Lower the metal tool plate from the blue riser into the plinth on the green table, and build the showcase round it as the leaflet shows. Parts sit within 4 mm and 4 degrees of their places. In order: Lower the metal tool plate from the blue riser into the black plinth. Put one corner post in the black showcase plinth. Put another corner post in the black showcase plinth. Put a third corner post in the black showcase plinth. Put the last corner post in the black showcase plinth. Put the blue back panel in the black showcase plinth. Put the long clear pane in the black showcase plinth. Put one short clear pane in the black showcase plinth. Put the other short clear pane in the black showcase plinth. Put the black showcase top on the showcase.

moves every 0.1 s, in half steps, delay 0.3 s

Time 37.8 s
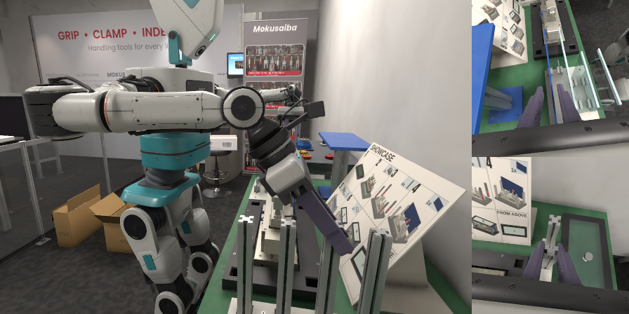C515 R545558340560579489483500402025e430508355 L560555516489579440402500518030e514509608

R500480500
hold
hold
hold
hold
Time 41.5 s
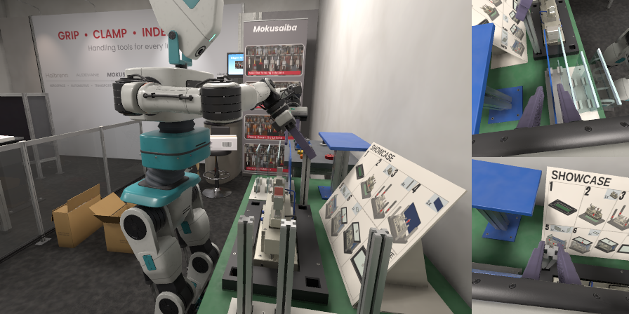C515 R564553453560579490483501402025e493506391 L560555516489579440402500518030e514508608

R498522499
R500522500499500502500
R502522504500500500523
R501518503500500500500
R501512503
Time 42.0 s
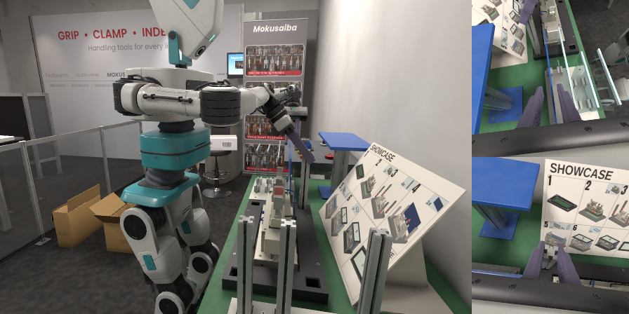C515 R564559452560579489482500402025e493509391 L560555516489579440402500518030e514508608

hold
hold
hold
hold
hold
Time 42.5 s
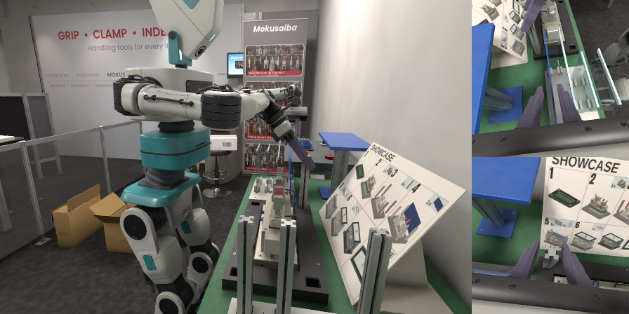C515 R564562453560579489482500402048e493511392 L560555516489579440402500518030e514508608

R493486500
R486466501500500500506
R475440499
R465428488
R455442459
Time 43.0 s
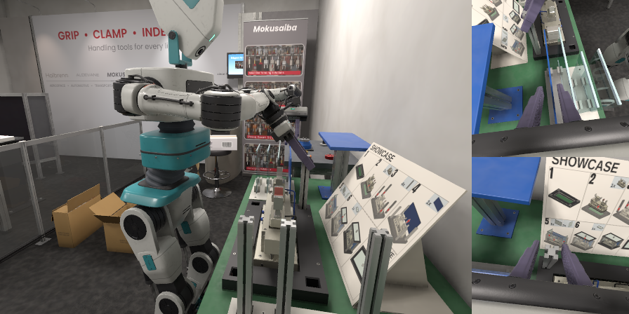C515 R563560453560579489482500402048e493509391 L560555516489579440402500518030e514508608

R448466427499500502500e446480430
R447486410501500503500e429490420
R447496405
R447500405500500504500
R445502404
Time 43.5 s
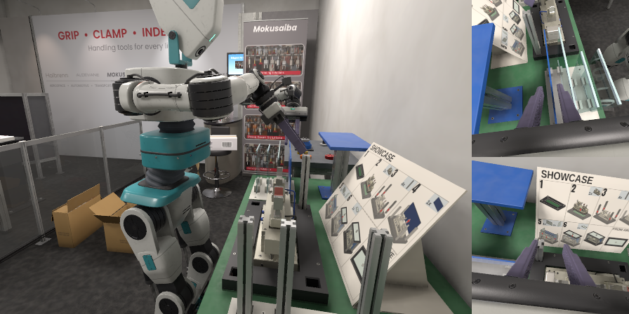C515 R550546439560579489482500402054e482503378 L560555516489579440402500518030e514508608

R445504404
R447502405
R446500407501500503500
R446500407500500504500
R446500407
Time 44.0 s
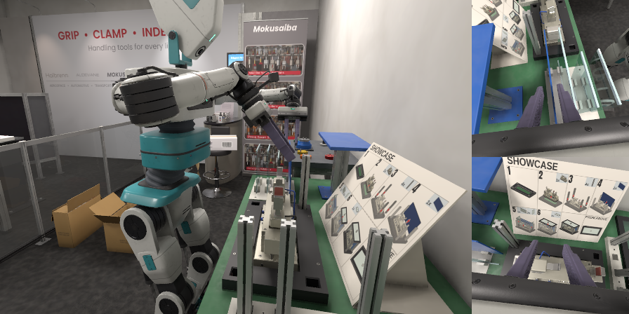C515 R537546416559580489482500402054e454505360 L560555516489579440402500518030e514508608

R447502405
R447502405501500503500
R446500407500500504500
R446500407
R445502404
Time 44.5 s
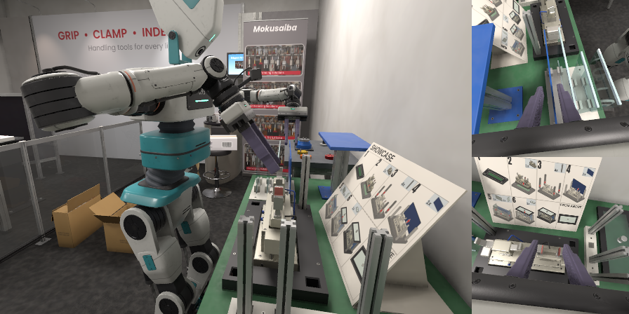C515 R523546391558581490482500402054e420505356 L560555516489579440402500518030e514508608

R447502405501500503500
R449506406e435500524
R457512412
R465516418499500502500
R475516436
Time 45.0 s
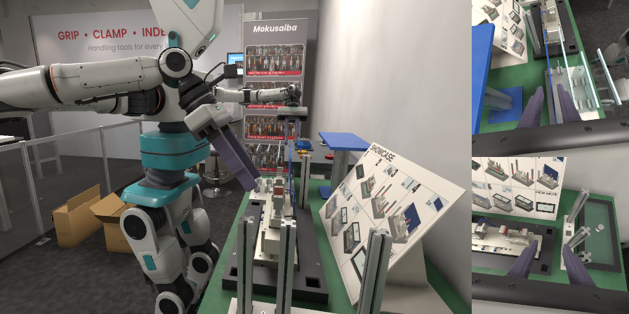C515 R508546365556582490483500402054e395503362 L560555516489579440402500518030e514508608

R487512460
R493508480499502502500
hold
hold
hold
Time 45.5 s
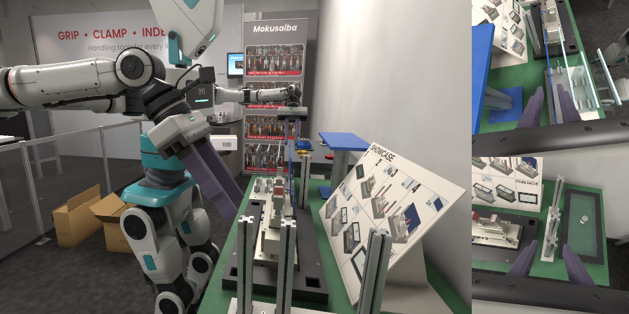C515 R501550348555583490483500402054e390503365 L560555516489579440402500518030e514508608

hold
hold
R502500501
hold
hold
hold
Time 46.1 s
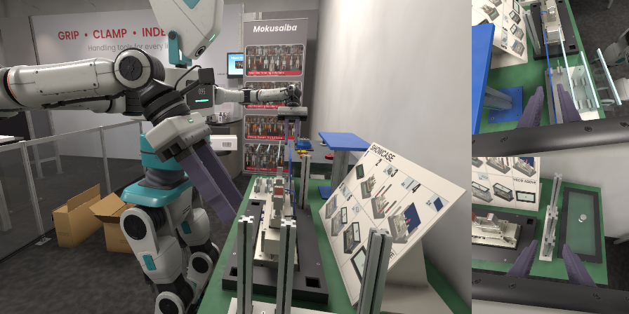C515 R501550348555583490482500402054e390503365 L560555516489579440402500518030e514508608

R508510498
R518524497
R528540496
R533548496500498500500
R530542497
R523532497501500498460
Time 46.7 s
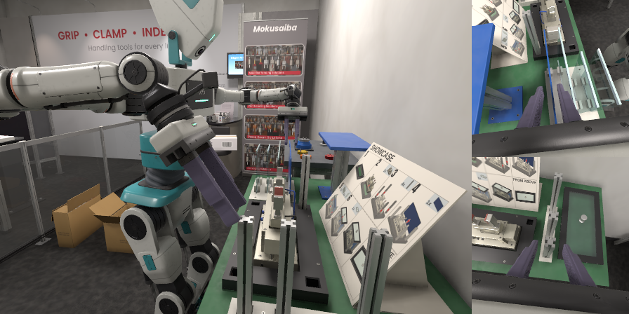C515 R504553347555583490482500402054e393503363 L560555516489579440402500518030e514508608

R515522498501500498460
R509516496500500500460
R505506499500500500460
hold
hold
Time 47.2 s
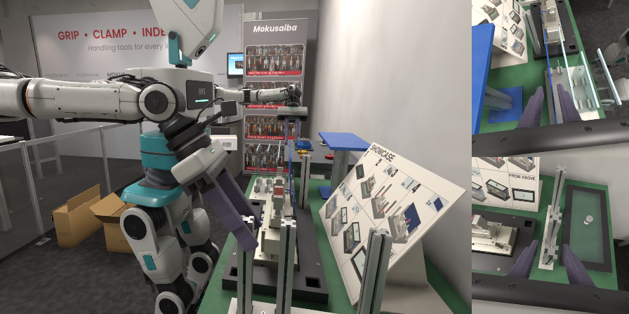C515 R510563347555583491483501401030e398503361 L560555516489579440402500518030e514508608

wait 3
R500488500
R500472500
R500448500
R499438502
R500446500
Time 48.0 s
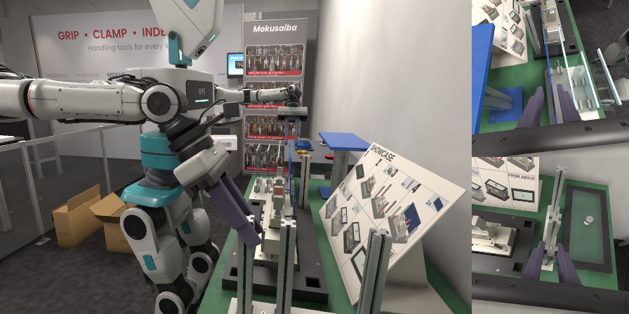C515 R511560346555583491483501401025e399503361 L560555516489579440402500518030e514508608

R501462498
R500480500
hold
hold
hold
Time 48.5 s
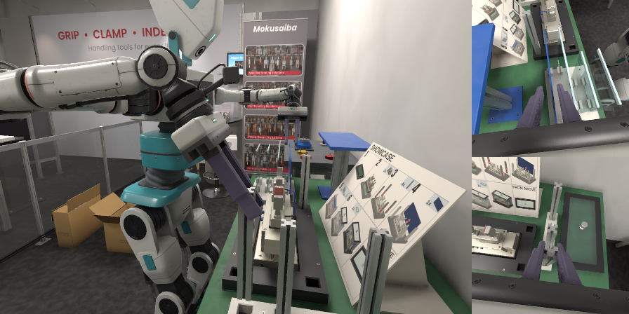C515 R510549346555583491483501401025e399503361 L560555516489579440402500518030e514508608

R502500515500494500500
R505500535500488500500
R507500558500480500500
R508500580500470500500
R510500592500466500500
R510500597500464500500
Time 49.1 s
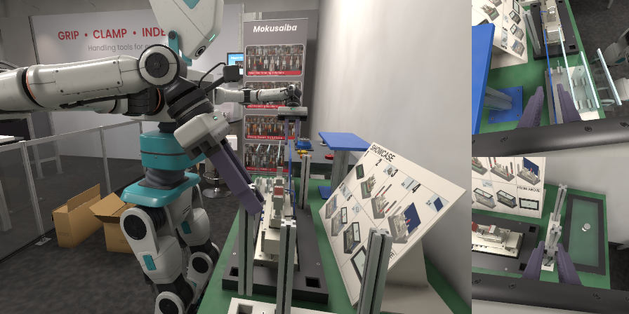C515 R511549352556583494489500401025e399503360 L560555516489579440402500518030e514508608

R510500599500462500500
R510500599500462500500
R510500597500464500500
R510502597500464500500
R509500598502462501500
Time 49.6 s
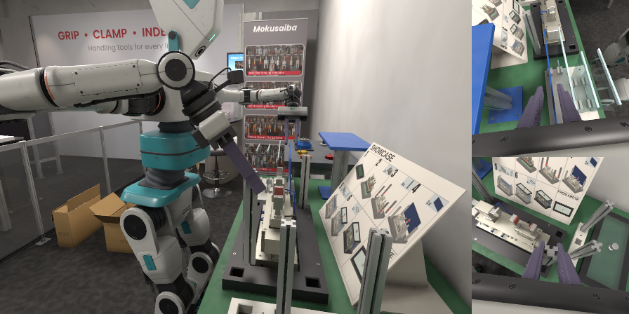C515 R514549377555583512522500402025e404503359 L560555516489579440402500518030e514508608

R509500598502462501500
R507500597500464500500e557500490 Le502500501
R507500597500464500500e562498490
R507498597500464500500e570500493
R507502597500464500500e575504496
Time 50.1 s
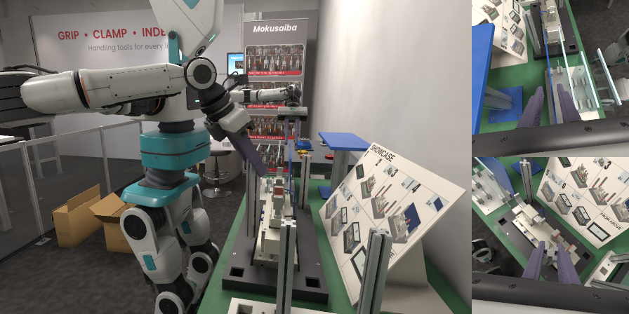C515 R516549404547583530554500416025e417505356 L560555516489579440402500518030e514508608

R508500596501464498500e578502502
R506500595500464500500e585500506
R506500595500464500500
R505500596500464500500
R505500596501464498500
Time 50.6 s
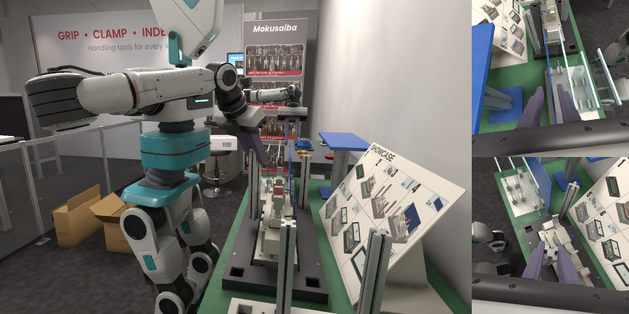C515 R518549430534583544579500439025e438505356 L560555516489579440402500518030e514508608

R506500595501464498500
R505500589500466500500
R505504578500470500500e573500537
R503514550501480498500e545506527
R500522523501490498500e520510514
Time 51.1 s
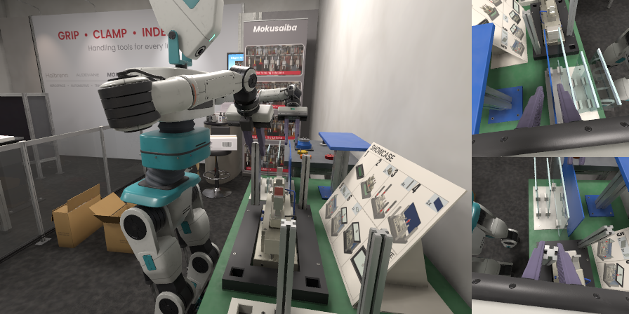C515 R519550456517583553595500469025e464506364 L560555516489579440402500518030e514508608

R499516506e502506501
R500506500
hold
hold
R498508499
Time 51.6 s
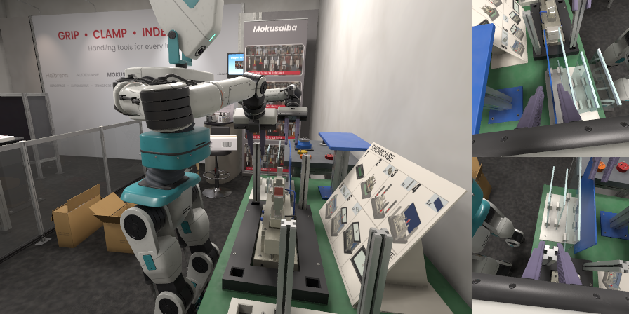C515 R520554466511583555598499482025e470508368 L560555516489579440402500518030e514508608

R496516500
R497522501
R501522498
R501522498501500503500
R504522498499500502523
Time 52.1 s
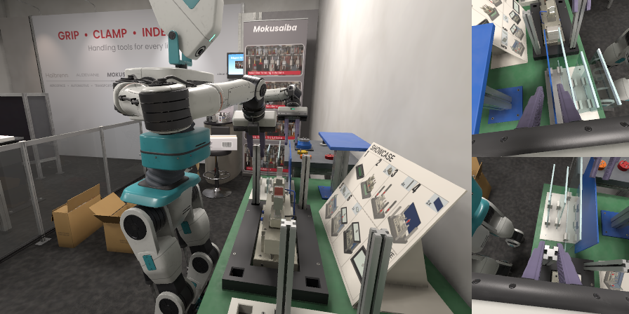C515 R519556466511583555598499482025e469509367 L560555516489579440402500518030e514508608

R501518498
R501512498
R501506498500500500500
hold
hold
